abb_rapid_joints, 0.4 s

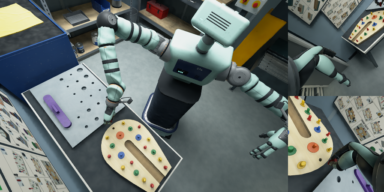R joints -43 140 33 114 64 -36 100, 525 -315 100, -1 0 -100, 100 -7 -1, 4, tips 13 28 104, 17 46 105, 3 45 105. L joints 51 80 8 119 131 -118 61, 460 306 322, 0 0 -100, -91 42 0, 81, tips 13 10 103, 18 -89 104, 3 -90 105. Torso joints 154. Base. Camera 743 -134 794, -54 -8 -84, -34 93 13
T_ROB_R: MoveAbsJ [-43.3,139.6,33.4,114.1,63.9,-36.0,99.8], vmax, fine, tool0;
T_ROB_R: g_MoveTo 4.4;
T_ROB_R: Set_thumb [12.7,28.4,104.0];
T_ROB_R: Set_index [17.3,46.1,105.3];
T_ROB_R: Set_middle [3.3,44.8,104.8];
T_ROB_L: MoveAbsJ [50.5,79.8,8.0,119.2,130.6,-117.6,61.2], vmax, fine, tool0;
T_ROB_L: g_MoveTo 80.6;
T_ROB_L: Set_thumb [12.7,10.3,103.3];
T_ROB_L: Set_index [17.8,-89.0,104.3];
T_ROB_L: Set_middle [3.4,-89.5,105.2];
Set_torso [153.8];
Set_base [0.0,0.0,0.0];

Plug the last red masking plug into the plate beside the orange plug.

T_ROB_R: MoveAbsJ [-53.1,143.6,39.8,110.7,56.1,-35.8,106.5], vmax, fine, tool0;
T_ROB_R: g_MoveTo 0.0;
T_ROB_R: Set_thumb [12.8,34.8,102.2];
T_ROB_R: Set_index [17.6,41.6,103.1];
T_ROB_R: Set_middle [3.7,42.3,103.4];
T_ROB_L: MoveAbsJ [50.3,79.7,8.1,119.3,130.5,-117.5,61.2], vmax, fine, tool0;
